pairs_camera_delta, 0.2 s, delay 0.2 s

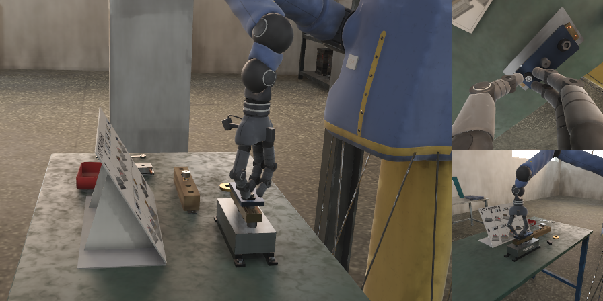R 57 88 1286, -5 96 28, 60 -19 78, 16, tips 0 -20 176, 15 19 178, -15 18 178. Base. Camera 604, 5 -96 -29

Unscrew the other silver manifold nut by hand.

position x=-2 y=+0 z=+2 rotation rx=-2.2 ry=+45.3 rz=+13.3 grip=-1 thumb thumb_x=+0 thumb_y=+0 thumb_z=+0 index index_x=+0 index_y=+0 index_z=+0 middle middle_x=+0 middle_y=+0 middle_z=+0 | base forward=+0 left=+0 turn_left=+0.0
